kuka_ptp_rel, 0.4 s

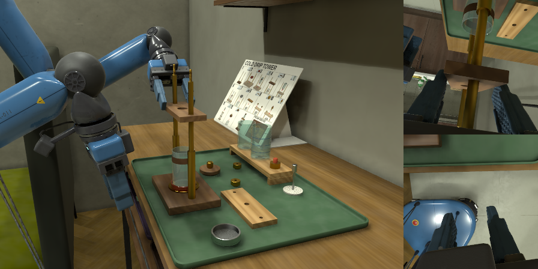R joints 17 -14 132 6 -107 -24, 360 -279 94, 21 3 -98, 15 -99 0, 40. L joints -17 22 98 50 -95 -57, 523 -99 224, 0 -80 -60, 100 -1 0, 57. Torso joints 754. Base. Camera 309 -857 378, 33 90 -29, 94 -34 0

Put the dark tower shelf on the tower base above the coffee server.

L: PTP_REL {A1 -0.03, A2 -2.13, A3 -4.29, A4 -0.25, A5 4.13, A6 -4.93}
L: GRIP(46.9)
